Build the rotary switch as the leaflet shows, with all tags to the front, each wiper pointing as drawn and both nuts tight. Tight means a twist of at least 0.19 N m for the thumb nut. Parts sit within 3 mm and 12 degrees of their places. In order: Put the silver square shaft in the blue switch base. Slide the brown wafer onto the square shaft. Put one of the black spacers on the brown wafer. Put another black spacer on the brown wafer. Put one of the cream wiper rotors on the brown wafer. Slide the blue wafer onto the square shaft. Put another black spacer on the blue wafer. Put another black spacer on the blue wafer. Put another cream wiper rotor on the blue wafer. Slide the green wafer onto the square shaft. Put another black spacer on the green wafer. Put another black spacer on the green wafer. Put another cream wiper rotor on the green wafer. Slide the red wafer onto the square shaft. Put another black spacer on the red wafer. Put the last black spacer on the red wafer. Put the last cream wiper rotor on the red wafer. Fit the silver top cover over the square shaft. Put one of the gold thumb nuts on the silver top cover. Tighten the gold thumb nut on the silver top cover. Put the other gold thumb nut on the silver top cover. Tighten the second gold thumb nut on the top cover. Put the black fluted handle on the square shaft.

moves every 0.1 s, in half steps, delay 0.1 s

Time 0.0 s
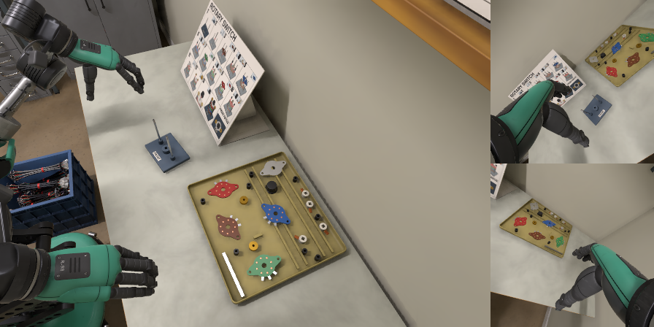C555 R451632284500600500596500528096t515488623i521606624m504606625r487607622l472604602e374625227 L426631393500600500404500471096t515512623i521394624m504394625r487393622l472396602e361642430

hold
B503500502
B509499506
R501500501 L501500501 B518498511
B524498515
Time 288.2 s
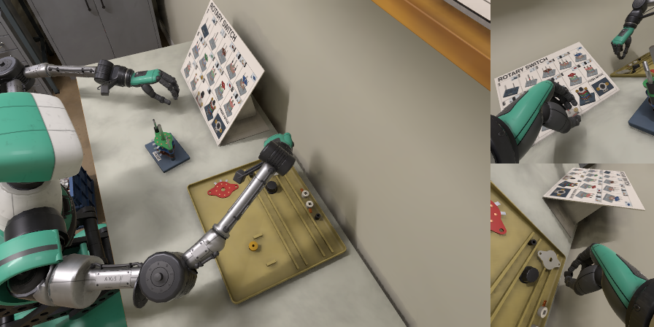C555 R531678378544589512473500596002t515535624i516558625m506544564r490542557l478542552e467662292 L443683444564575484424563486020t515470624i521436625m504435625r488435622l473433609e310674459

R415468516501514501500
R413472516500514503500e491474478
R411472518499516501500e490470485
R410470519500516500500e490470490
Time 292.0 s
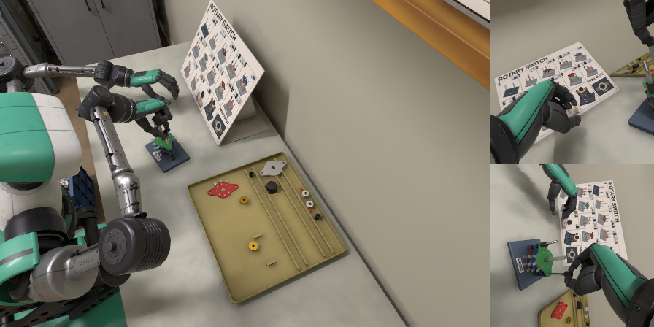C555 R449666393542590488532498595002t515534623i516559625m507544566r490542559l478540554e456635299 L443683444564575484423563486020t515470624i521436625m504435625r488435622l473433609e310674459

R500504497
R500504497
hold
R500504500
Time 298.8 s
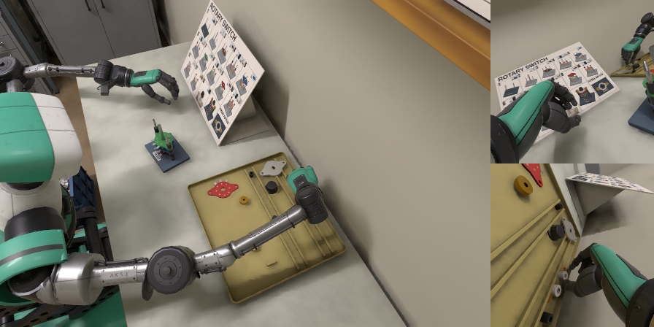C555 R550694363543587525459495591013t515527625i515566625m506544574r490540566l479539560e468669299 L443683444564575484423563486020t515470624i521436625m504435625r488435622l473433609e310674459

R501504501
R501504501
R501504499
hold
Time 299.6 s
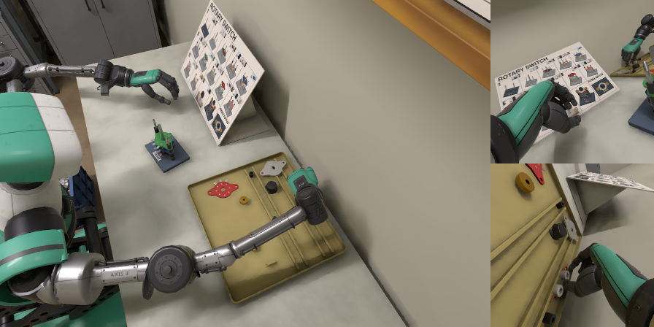C555 R550696364543587525459495591013t515527625i515566625m506544574r490540566l479539560e468669299 L443683444564575484423563486020t515470624i521436625m504435625r488435622l473433609e310674459

R496498504
R496498504
R496500504
R499500504
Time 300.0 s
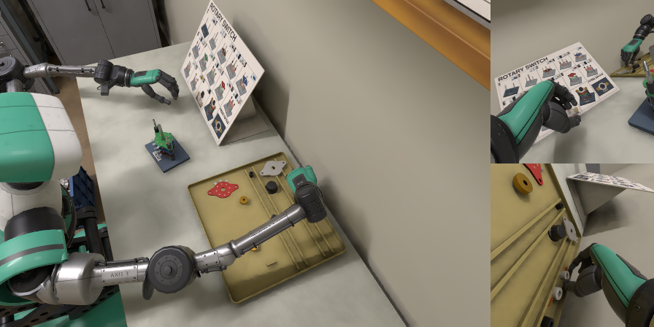C555 R550696365543587525459495591013t515527625i515566625m506544574r490540566l479539560e468670299 L443683444564575484423563486020t515470624i521436625m504435625r488435622l473433609e310674459

R500500503
hold
R499498499
R498500496
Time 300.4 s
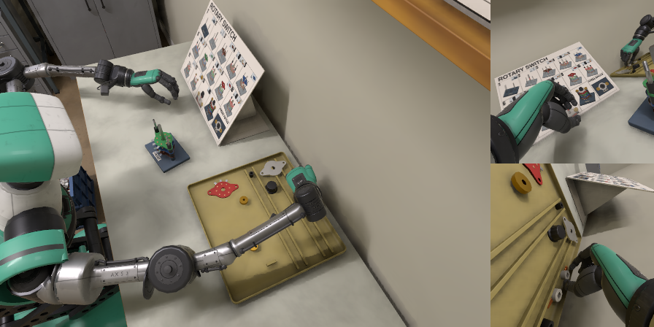C555 R550696365543587525459495591013t515527625i515566625m506544574r490540566l479539560e468670299 L443683444564575484423563486020t515470624i521436625m504435625r488435622l473433609e310674459

R500500494
R500502497
R499504499
hold
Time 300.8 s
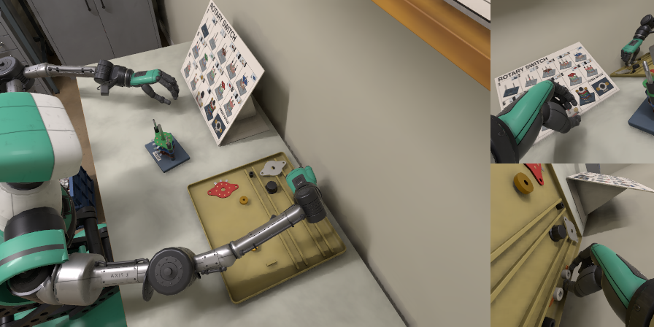C555 R550696365543587525459495591013t515527625i515566625m506544574r490540566l479539560e468670298 L443683444564575484423563486020t515470624i521436625m504435625r488435622l473433609e310674459

hold
R500500500
R500502500
hold
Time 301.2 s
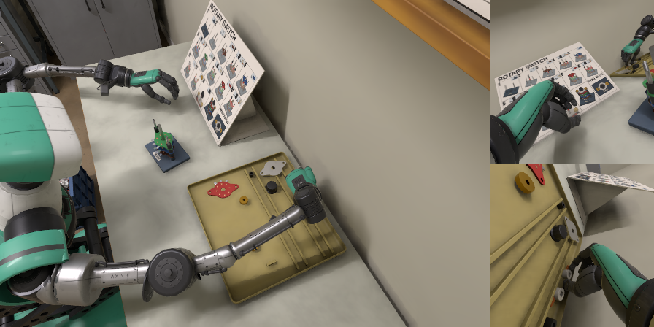C555 R550697364544587525459495591013t515527625i515566625m506544574r490540566l479539560e468670298 L443683444564575484423563486020t515470624i521436625m504435625r488435622l473433609e310674459

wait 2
R499500499t500506500i500496500
hold
Rt500506500i500496500
Rt500502499i500499499
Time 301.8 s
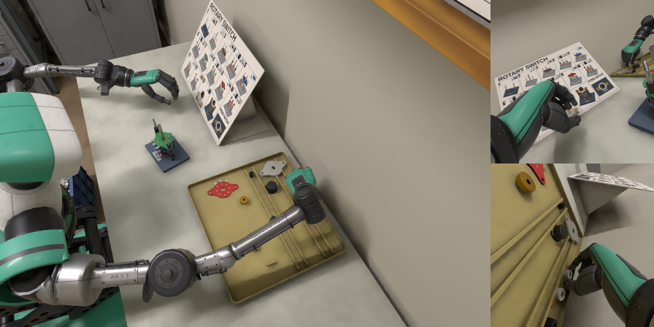C555 R550697364544587525459495591008t515531625i515564625m506544574r490540566l479539560e468671298 L443683444564575484423563486020t515470624i521436625m504435625r488435622l473433609e310674459

Rt501506498i501494498m500500499r500500499l500500499
Rt501510497i501490497m500500497r500500497l501500497
R499500501t501512497i502489497
Rt501511497m500500497r500500497
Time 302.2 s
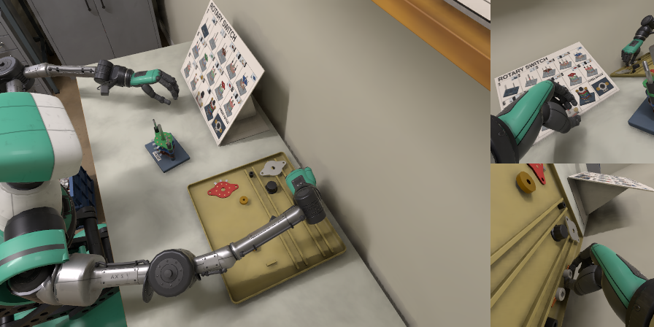C555 R550697364543587525459495591007t515532624i515563625m506544573r490540565l479539559e468671298 L443683444564575484423563486020t515470624i521436625m504435625r488435622l473433609e310674459

R500498500m500500497r500500497l501500497
R500486497m500500497
R500472500m500500497r500500497
R499454501m500500497r500500497l500500498
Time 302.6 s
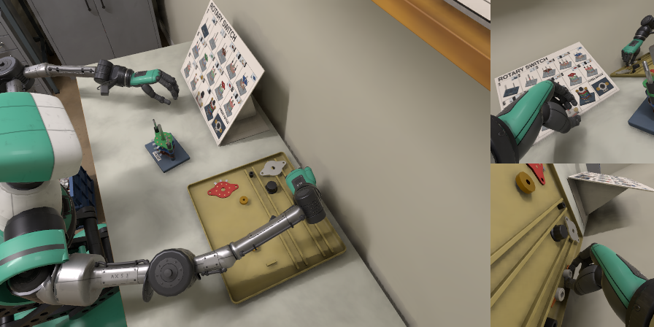C555 R550697364543587525459495591006t515533624i516563625m506544569r490540561l480539555e468670298 L443683444564575484423563486020t515470624i521436625m504435625r488435622l473433609e310674459

R493442504
R475436509500498500500m500500497r499501498l500501498e497470486
R451438517500496500500e497480453
R426444523500496500500m500500497r499501498l500501499
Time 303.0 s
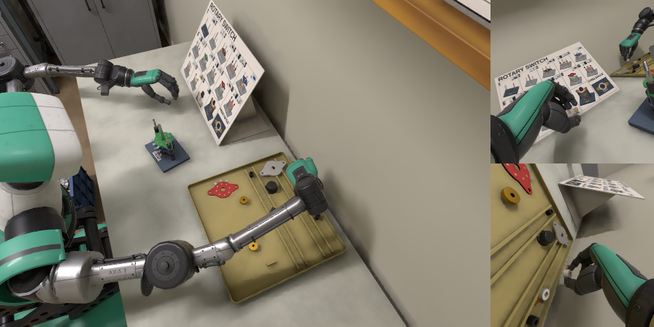C555 R548686366543586525458495591006t515533624i516563625m506544566r490540558l479539553e467665299 L443683445564575484423563486020t515470624i521436625m504435625r488435622l473433609e310674459

R413448527500496500500
R410460528500496500500
R416466525m500501499r500502499l500501499
R417470523501496501500
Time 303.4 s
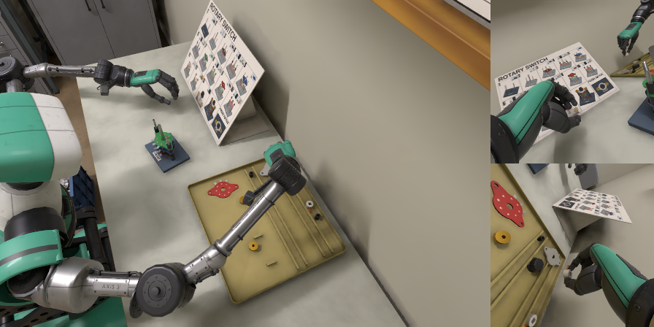C555 R531675371543586526456495590006t515533624i516563625m506544563r490541557l479540552e467664286 L443683444564575484424563486020t515470624i521436625m504435625r488435622l473433609e310674459

R417470526501496501500
R414470532501494501500e494486483
R412470535
R410472530499496501500
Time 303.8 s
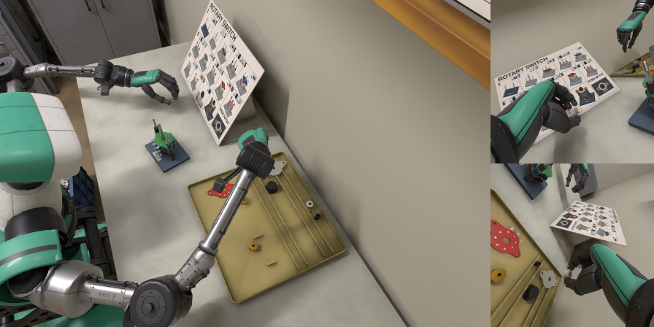C555 R514669377543586527453495588007t515533624i516563625m506545563r490543556l478541551e465662280 L443683444564575484423563486020t515470624i521436625m504435625r488435622l473433609e310674459

R410474525499496501500
R407474525
R406476526501496501500
R409480529501494501500e496480504
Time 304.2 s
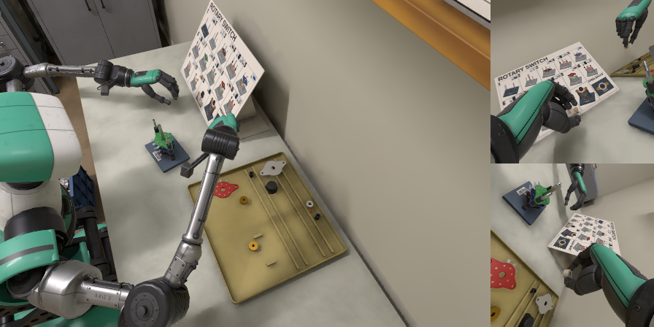C555 R492663383542586528451495587007t515533624i516563625m506545563r490543556l478541551e464659279 L443683444564575484423563486020t515470624i521436625m504435625r488435622l473433609e310674459

R416484530500494500500
R414488532500496500500
R412494532500496500500
R413492530501496501500
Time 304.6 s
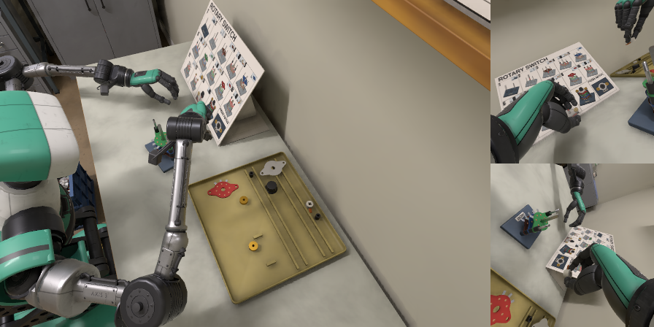C555 R476660389541586529449495586007t515533624i516563625m506545563r490543556l478541551e464655281 L443683444564575484423563486020t515470624i521436625m504435625r488435622l473433609e310673459

R414490529501494501500e495476520
R413496527500494500500
R414500526500494500500
R426502523t502511497l500501500
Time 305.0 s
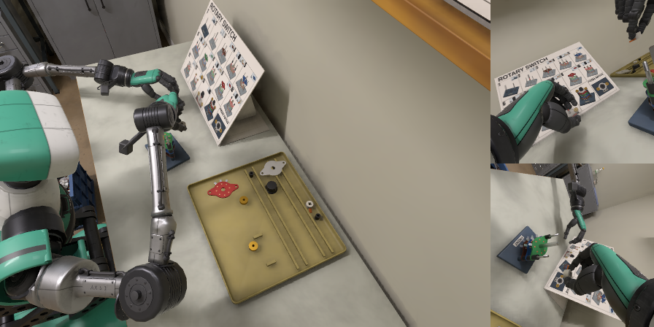C555 R458659395540586531446495584007t515533624i516563625m506545563r490543556l478541551e463651285 L443683444564575484424563486020t515470624i521436625m504435625r488435622l473433609e310672459

R440500520501496501500
R455496515500496500500
R468496511
R483500506
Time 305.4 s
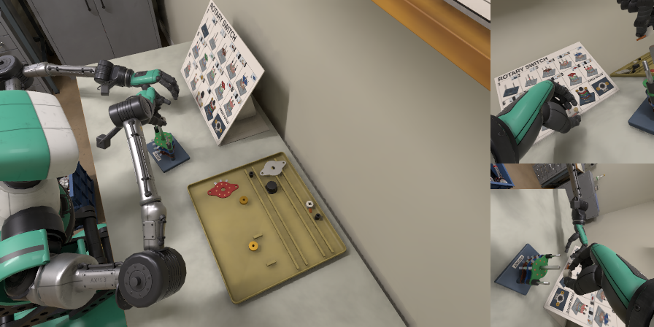C555 R445659399539586532443495582007t516533624i516563625m506545563r490543556l478542551e463648290 L443683444564575484423563486020t515470624i521436625m504435625r488435622l473433609e310673459

R493510502
R500512500501500501500
R500512500
R500508500
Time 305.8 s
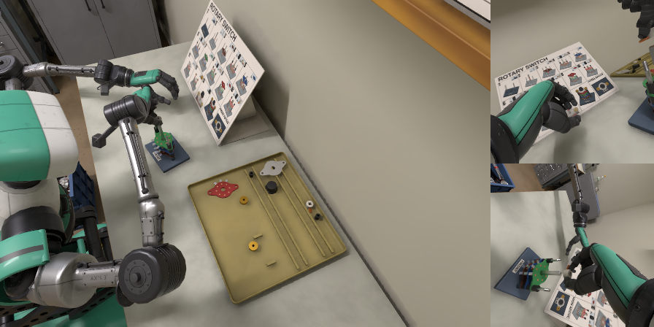C555 R443661400539586532443495582007t516533624i516563625m506545563r490543556l478542551e463648291 L443683444564575484423563486020t515470624i521436625m504435625r488435622l473433609e310673459

R500506500e498498496
R499504499e497494497
R497504500
R497500500
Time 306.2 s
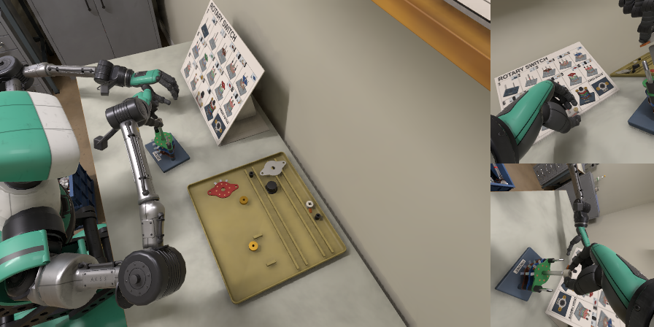C555 R443662400538586532443494582007t516533624i516563625m506545563r490543556l478542551e463648290 L443683445564575484423563486020t515470624i521436625m504435625r488435622l473433609e310673459

hold
hold
R500500500
hold
hold
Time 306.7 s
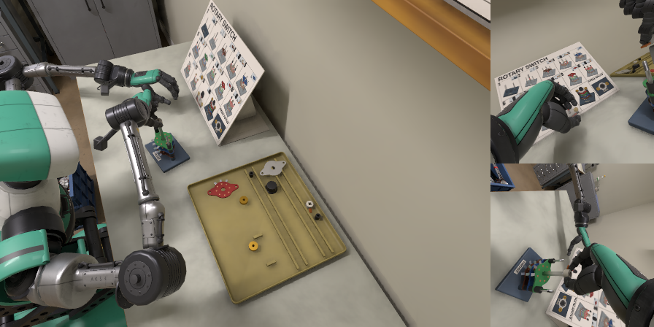C555 R443663400538586533443494582007t516533624i516563625m506545563r490543556l478542551e463648290 L443683444564575484423563486020t515470624i521436625m504435625r488435622l473433609e310673459

hold
R500500497503500497500
R500502497
R499502499501500496500
R499502501
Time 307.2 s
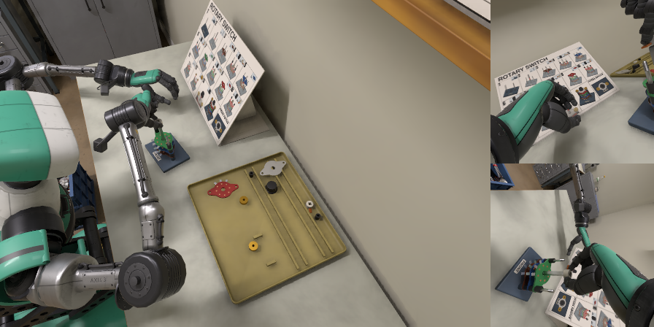C555 R443663400540585534443494582007t516533624i516563625m506545563r490543556l478542551e463649289 L443683444564575484423563486020t515470624i521436625m504435625r488435622l473433609e310673459

R500502500500500500500
hold
R500502497
R499502499
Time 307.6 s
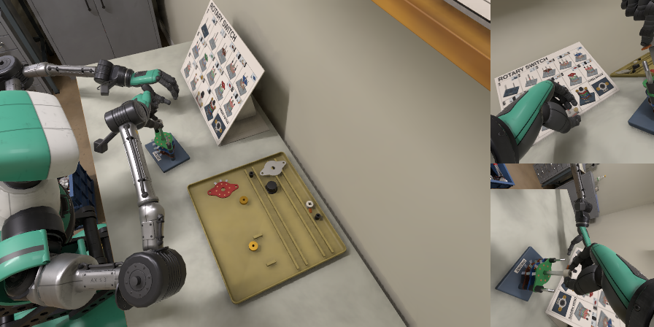C555 R443664400540585534443494582007t516533624i516563625m506545563r490543556l478542551e463649289 L443683444564575484423563486020t515470624i521436625m504435625r488435622l473433609e310673459

R499504501
R499504501
R499504499
R499506499
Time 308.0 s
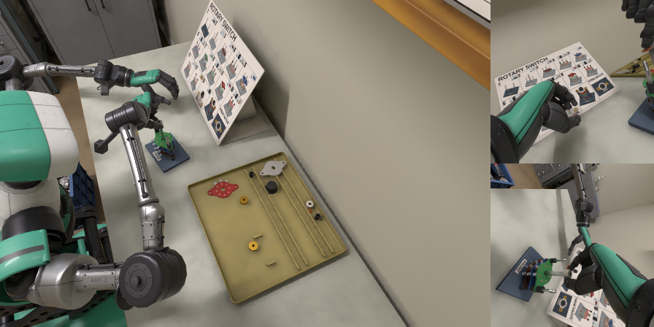C555 R443665400540585534443494582007t516533624i516563625m506545563r490543556l478542551e463649289 L443683444564575484423563486020t515470624i521436625m504435625r488435622l473433609e310673459

R499506499
R500508500
R500508500
R500508500
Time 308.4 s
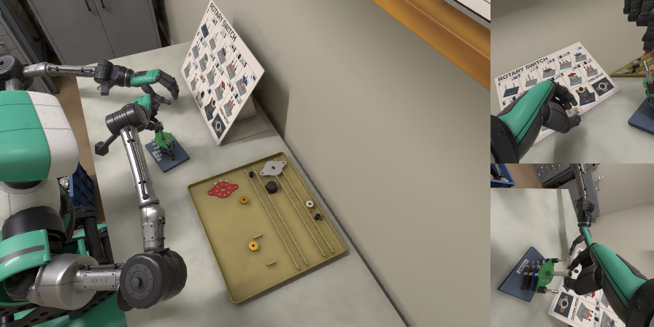C555 R443666400540585534443494582007t516533624i516563625m506545563r490543556l478542551e463650289 L443683444564575484423563486020t515470624i521436625m504435625r488435622l473433609e310673459

hold
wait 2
R500500500500498500500
R500502497500492500500
R500502497500488500500
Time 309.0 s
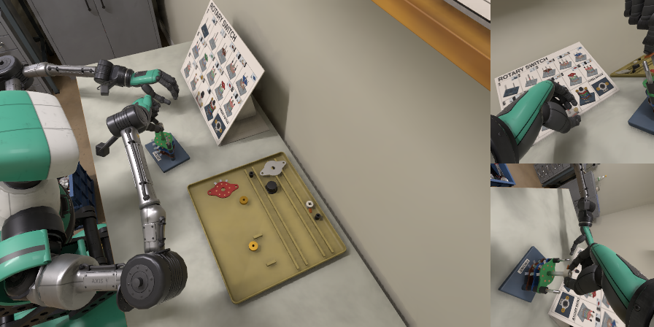C555 R443667400540585534443494582007t516533624i516563625m506545563r490543556l478542551e463650289 L443683444564575484424563486020t515470624i521436625m504435625r488435622l473433609e310673459

R501502499500488500500
R501502501500490500500
hold
hold
